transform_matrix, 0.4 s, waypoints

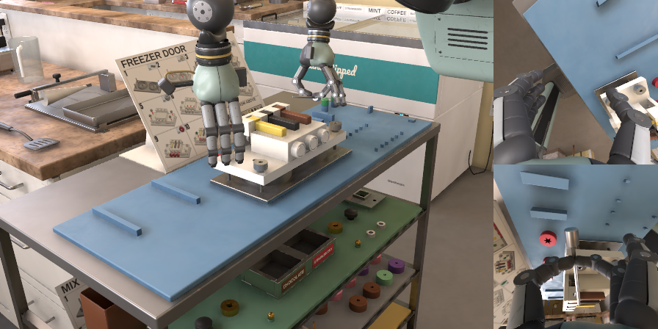R 562 -219 120, -9 29 -95, -98 -20 3, 0, tips 0 -11 129, 23 79 145, 0 6 131, -23 78 145. L 403 300 203, 0 0 -100, 82 -58 1, 98, tips 0 59 145, 23 -58 147, 0 -57 147, -23 -58 147. Base. Camera -230 931 566, 61 -67 -42, -75 -66 -4
right matrix: 0.184 -0.979 -0.092 0.562 -0.935 -0.203 0.289 -0.219 -0.302 0.033 -0.953 0.120; gripper: 0.000; thumb: 0.000 -0.011 0.129; index: 0.023 0.079 0.145; middle: 0.000 0.006 0.131; ring: -0.023 0.078 0.145
left matrix: 0.577 0.817 0.005 0.403 0.817 -0.577 -0.003 0.300 0.000 0.006 -1.000 0.203; gripper: 0.098; thumb: 0.000 0.059 0.145; index: 0.023 -0.058 0.147; middle: 0.000 -0.057 0.147; ring: -0.023 -0.058 0.147
base: 0.000 0.000 0.000

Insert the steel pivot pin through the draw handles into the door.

right matrix: 0.046 -0.999 -0.014 0.549 -0.997 -0.047 0.068 -0.221 -0.069 0.010 -0.998 0.125; gripper: 0.001; thumb: 0.000 -0.007 0.126; index: 0.023 0.078 0.145; middle: 0.000 -0.002 0.126; ring: -0.023 0.077 0.146
left matrix: 0.577 0.817 0.005 0.403 0.817 -0.577 -0.004 0.300 0.000 0.006 -1.000 0.203; gripper: 0.099; middle: 0.000 -0.058 0.147
